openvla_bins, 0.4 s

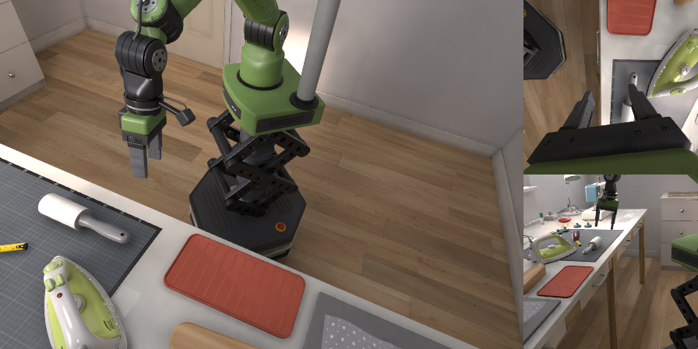R -241 -26 667, -16 80 57, -13 56 -82, 62. Camera 1432, 12 -67 -74

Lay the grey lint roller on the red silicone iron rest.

62 162 128 115 141 149 168
